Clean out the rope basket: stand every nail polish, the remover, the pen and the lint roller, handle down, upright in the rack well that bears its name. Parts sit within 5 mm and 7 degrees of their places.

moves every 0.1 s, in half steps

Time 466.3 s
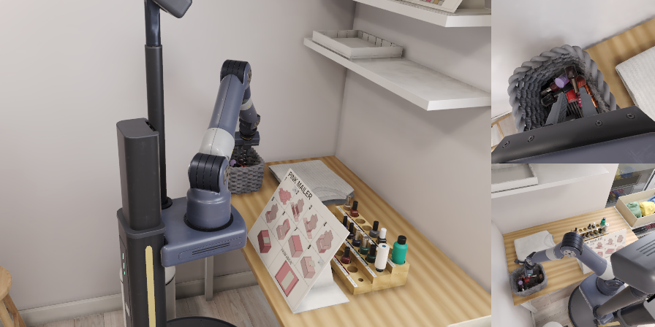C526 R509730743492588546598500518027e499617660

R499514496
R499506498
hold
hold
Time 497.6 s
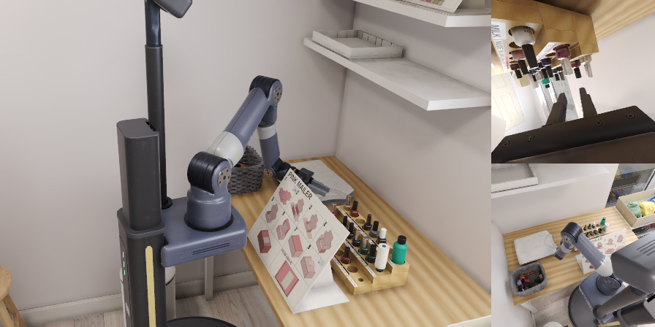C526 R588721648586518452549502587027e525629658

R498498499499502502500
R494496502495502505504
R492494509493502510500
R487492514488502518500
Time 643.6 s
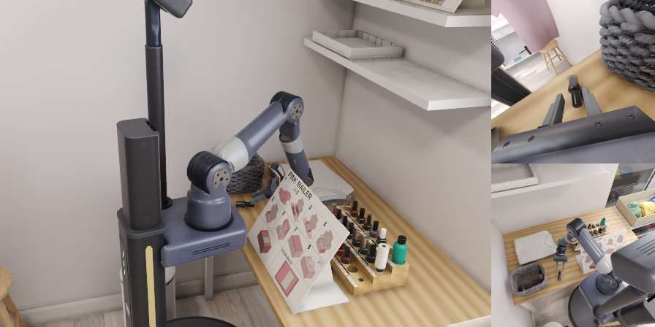C526 R518749678416553510511499599036e543639649

R490476501521490502500
R486482502530488502500
R484486502532486503500
R486486502532484503500
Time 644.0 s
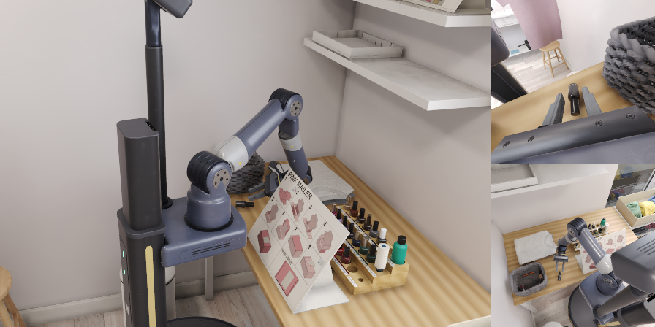C526 R515744678414549512502478598036e542637649

R486486502534484501500
R486484502534486501500
R486484502534488501500
R486486502534488501500
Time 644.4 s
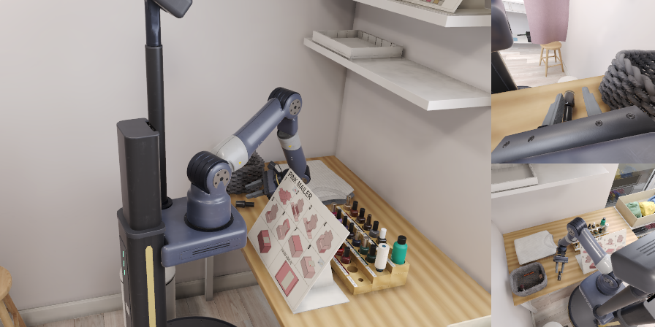C526 R513741679412545515492455589036e541636649

R484488501534486501500
R484488501534486501500
R485490500534488501500
R485492500535490500500
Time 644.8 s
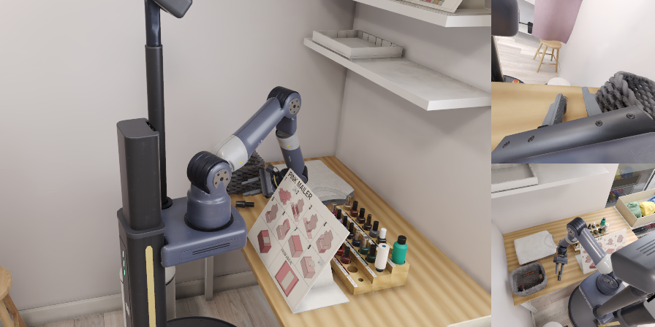C526 R509739680410541517484434573036e540636649

R483494499535490500500
R483496499534490501500
R482498497534490501500
R482498497535490500500
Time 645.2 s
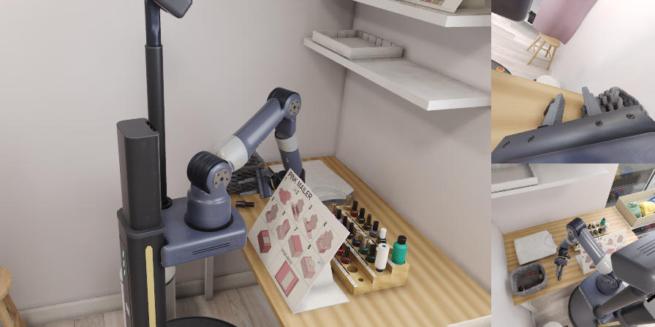C526 R506738680409535520479417552036e541637650

R480500497535490498500
R480502495535492498500
R480504495535494500500
R479504493535492500500
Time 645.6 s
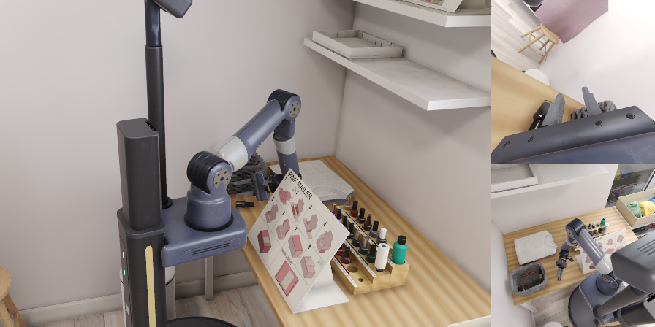C526 R502739679407530523476406526036e541639651

R479506493535492498500
R479506493535494498500
R479506493535496498500
R479506493534496496500
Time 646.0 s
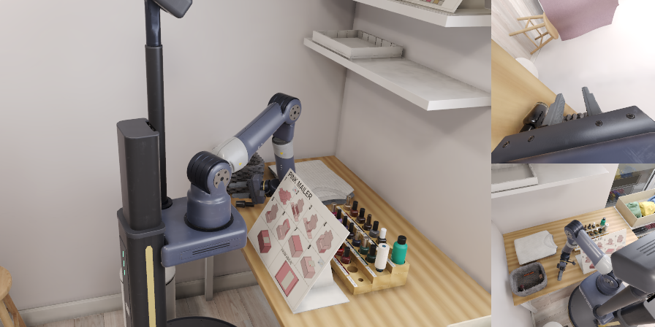C526 R497740678407524526475403499036e542643653

R481506493530496498500
R486504494526496497500
R490502494518498499500
R493500496510500499500
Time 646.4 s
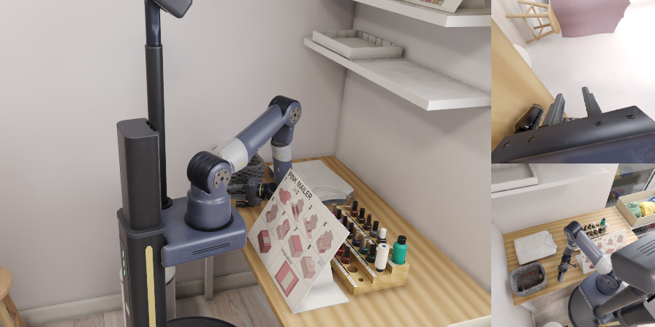C526 R494742677406521528473406480036e542645654

R497500497
R499500498502500499500
R499500498
hold
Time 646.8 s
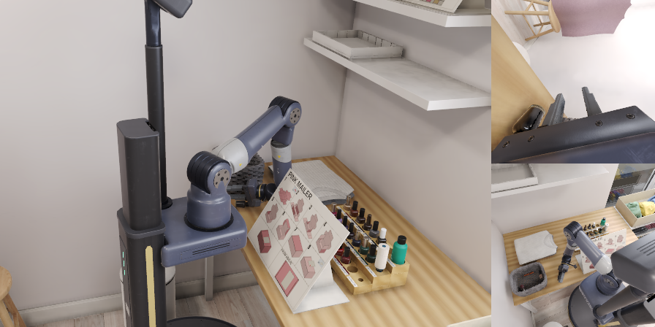C526 R494742677406520529473406477036e542646654

R499498498
R500496500498498499500
R501492504493496496503
R501484512488494493500
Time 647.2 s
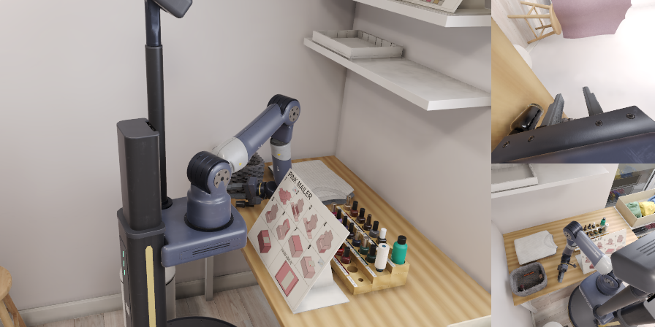C526 R494741678406523526471406481039e541644654

R503476518483494490493
R502470522479492485500
R503466526476492482494
R504464528476494480500
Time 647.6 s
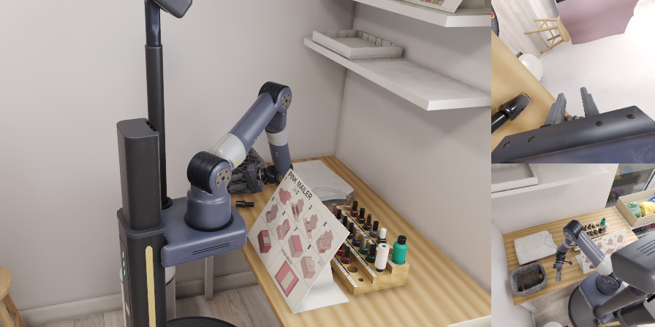C526 R495734684409538516461408495031e533633655

R502460530476498480500
R501458531477500479500
R501458531479502479496
R501460531481504478500
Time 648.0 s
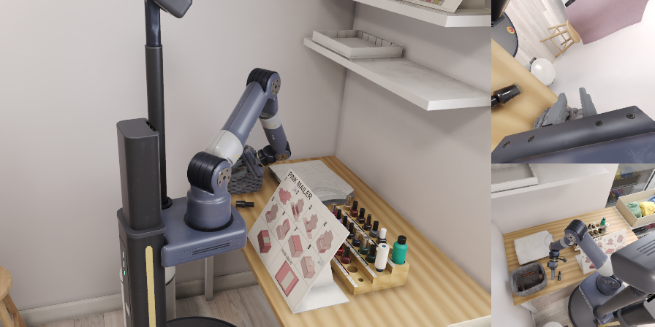C526 R495725691416554508447416510027e522621653

R501464533481506478500
R499468534481508478500
R499474534481512478497
R500478535483514478507
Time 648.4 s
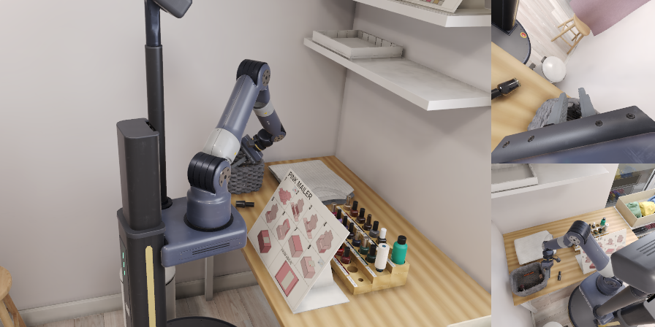C526 R495719699427568505435429526024e513613650

R501482539485516477500
R499486542486518479500
R499490546486520479500
R499498548488520480500
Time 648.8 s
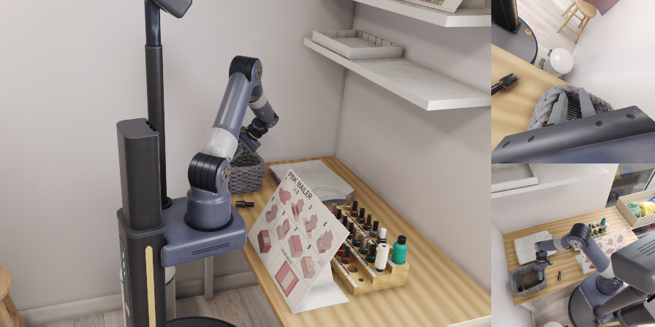C526 R495717709440580506429444543024e507610650

R497502549491522482500
R496508551491524482500
R493512556491526482500
R491516557493526483500
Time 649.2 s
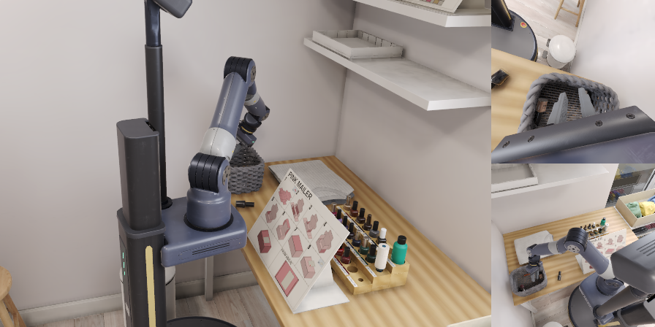C526 R494719722453588509432457559024e502612654

R491516557496526485500
R488516560498528486500
R484514561499528488500
R483516557501526489500
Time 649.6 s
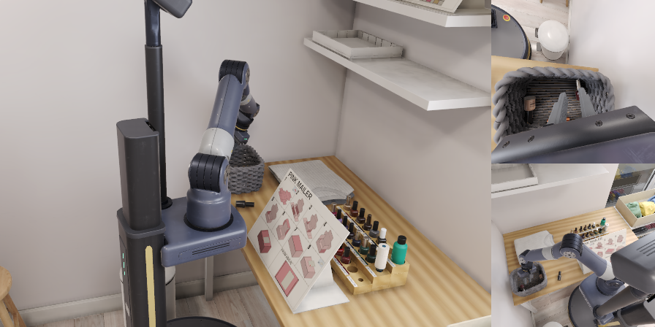C526 R491723735465592515442465573024e497616660

R485518550504524491500
R487524541502520493500
R490530530503514495500
R493538519503508497500
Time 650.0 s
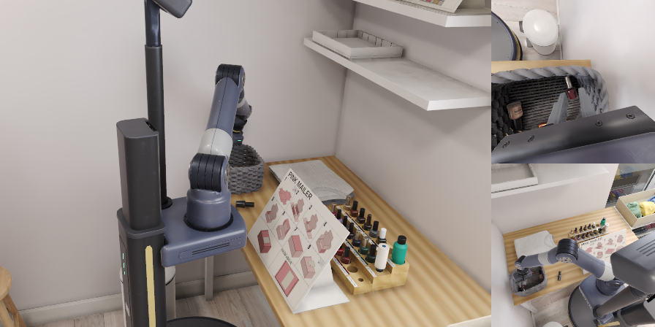C526 R488730744472593521450467580024e494621665

R497544511502506499500
R499550504
R498552499
R499548498
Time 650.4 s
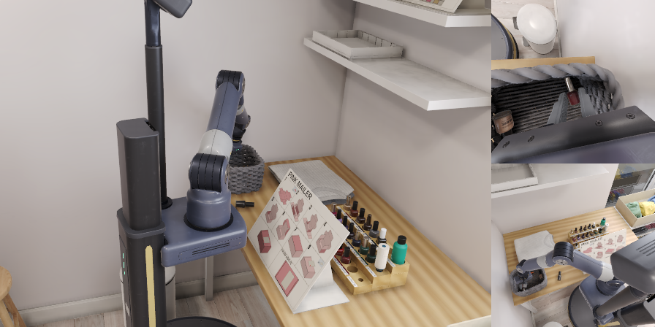C526 R488741745472593522452466581024e494628670

R499540498
R501526498
R501514498
R501504498
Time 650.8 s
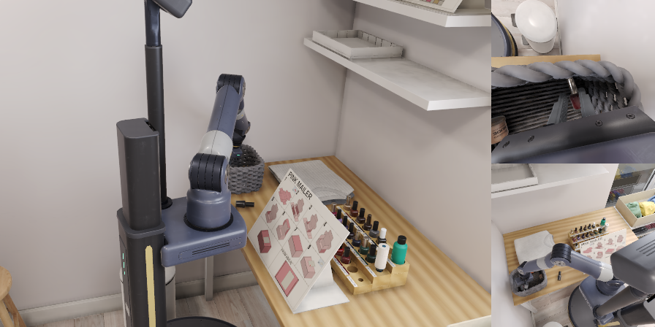C526 R488746745472593522452466581024e494632672

R499500498
hold
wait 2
R498502499
R498506499501498498500
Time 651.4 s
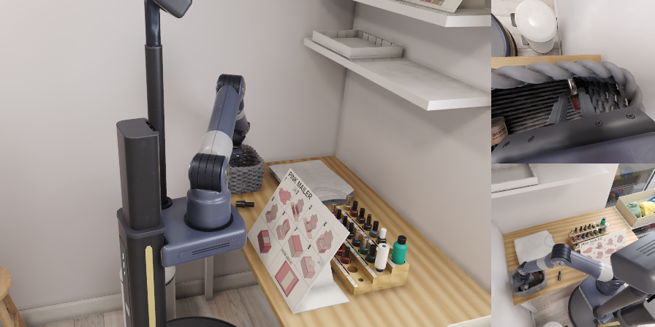C526 R488747745472593522451466581024e494632672

R498508499
R496508499
R496508501
R496508501
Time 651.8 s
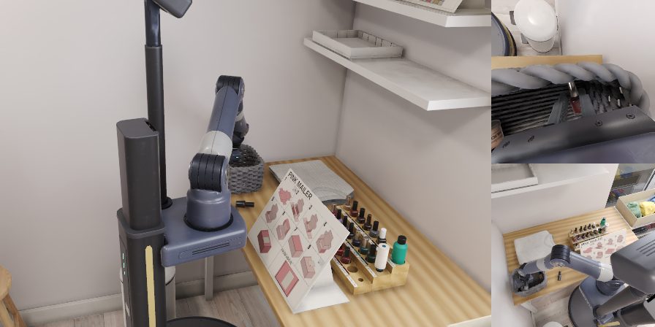C526 R487749745473594522451466580024e494634673

R496510501
R496510501502498499500
R498508499
R498508499
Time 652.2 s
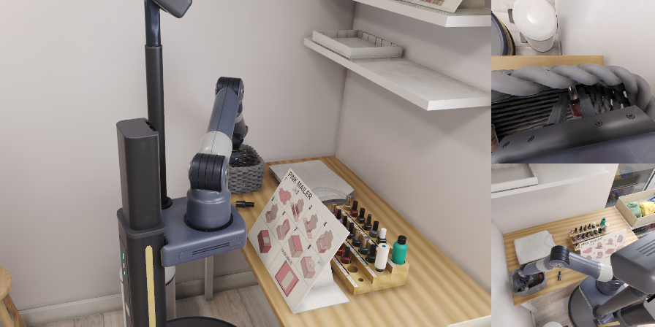C526 R486751746473593523450466580024e493635674

R496510501
R496510501
R498508501
R498506501
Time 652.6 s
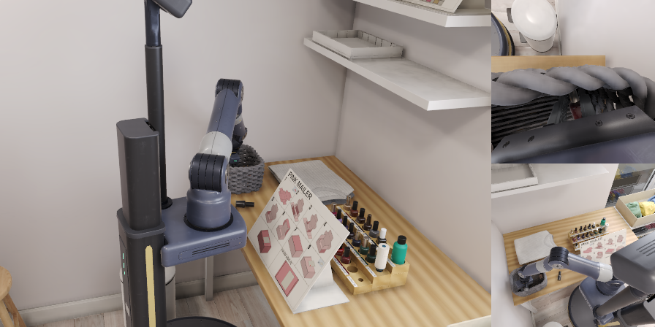C526 R486754746473593523450466580024e493637675

R498508501
R498508501
R498504499
R498502499
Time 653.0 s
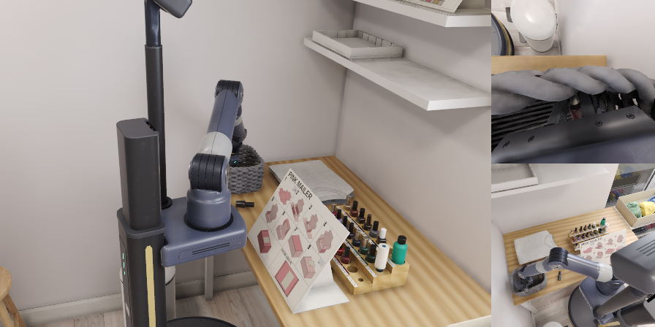C526 R485755747473594523450466580024e493639676

hold
R499498498
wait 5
R499498498500500500493
hold
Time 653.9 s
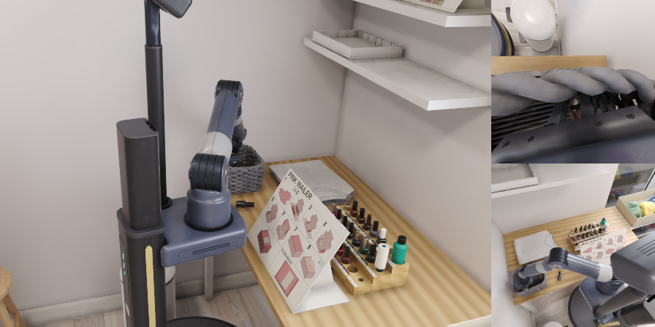C526 R485755747473593523450466580023e493639676

R499498498500500500493
hold
R499500498500500500494
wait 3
R501498498
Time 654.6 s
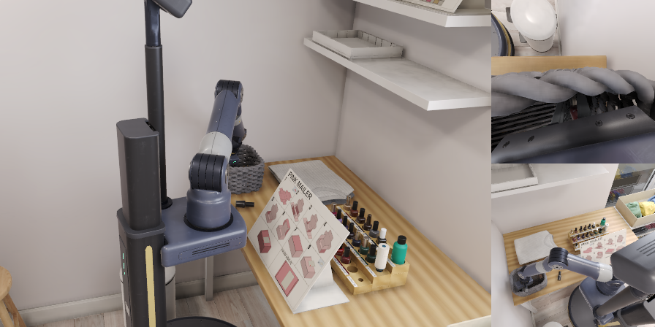C526 R485755747473594523450466580015e493639676

R503496497
R505492496
R507486496
R510478493
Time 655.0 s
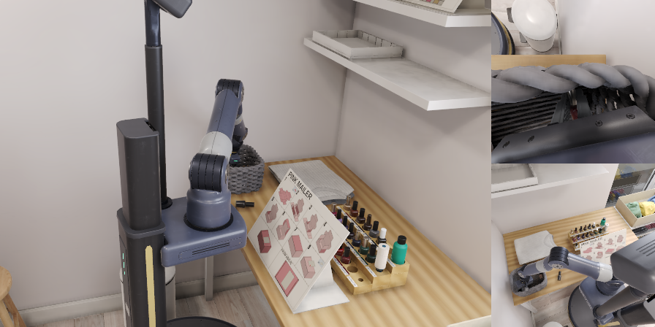C526 R486753746473594522450466580015e493638675

R514472490
R516464489
R515460487
R516450489
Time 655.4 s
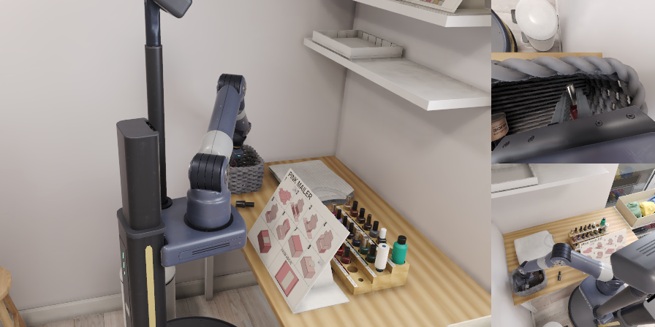C526 R490746744473594523450466580015e495632672

R517442487
R517434487
R515430485
R516430483499498498500
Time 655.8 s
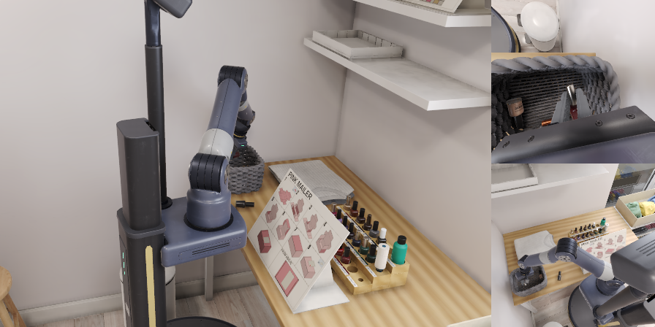C526 R493731741473594523450466580015e496623666

R520436482501494498500
R523450479502488493500
R525464472503482489500
R526478468504476486500
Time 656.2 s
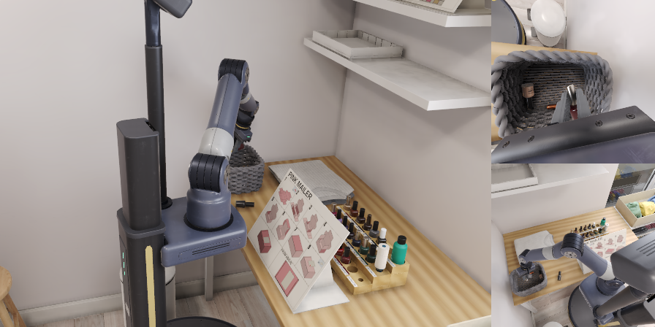C526 R499722736476595522439468573015e497615659

R531488464504472484500
R533494463504470484500
R531496462504470484500
R531496462503468482500
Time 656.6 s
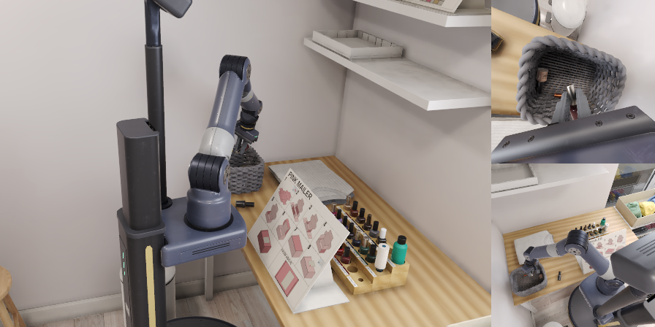C526 R506721729483596520421474556015e498611654

R529494463503468482500
R528494461503468482500
R526494461501468483500
R526494461500466485500
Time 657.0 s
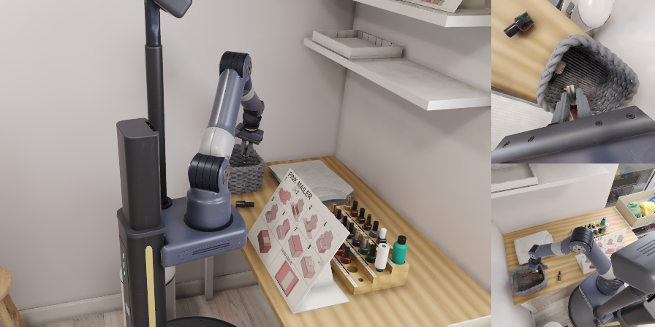C526 R512720721490598519407485533015e498607649

R526494461500466485500
R526494459502468485500
R524494460500468485500
R522494460498468484500
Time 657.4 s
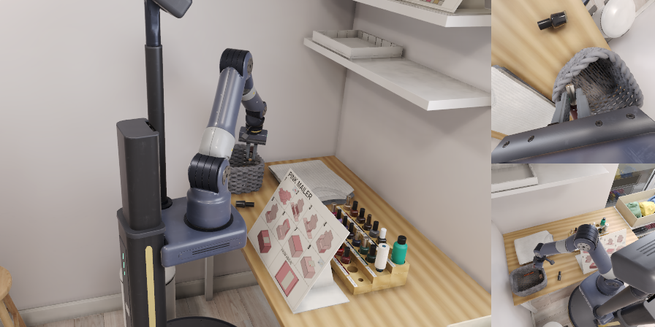C526 R517719712497598517400495509015e499603644

R521494459498466484500
R521494459498466486500
R521494459498466486500
R520496459496466487500
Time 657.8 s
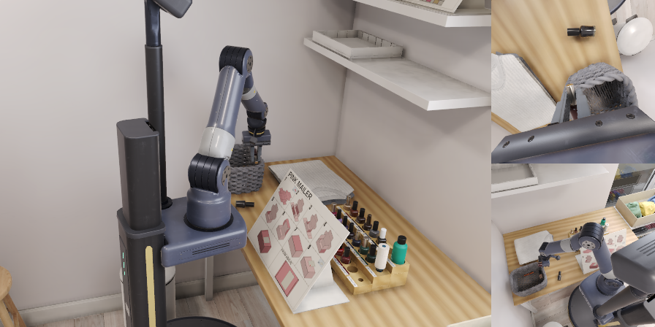C526 R522718704503599516402506482015e498600639

R517496458496466487500
R516498460497468488500
R516502462495468489500
R516506462495466489500
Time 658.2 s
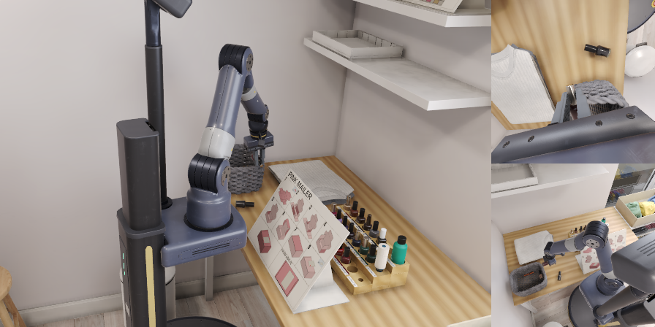C526 R526718695508599513410513458015e498598635

R516506462495466489500
R514510461493466490500
R512514463493466490500
R512518463491466490500
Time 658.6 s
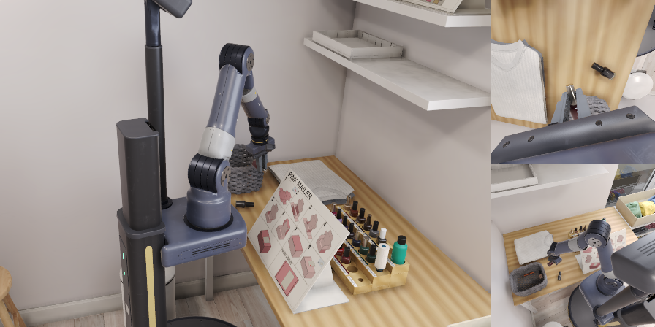C526 R529721688513598511426517435015e499597633

R512518463491466492500
R511520466491466492500
R509522466491466492500
R507526467490466494500
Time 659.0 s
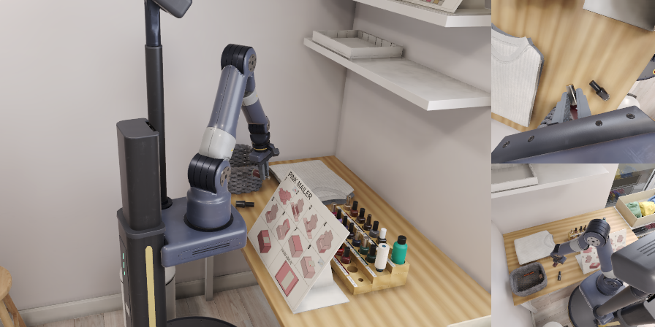C526 R531726680516598508446516417015e501597634

R507528467491466496500
R505530467491466496500
R503532466491464496500
R499532467491464496500
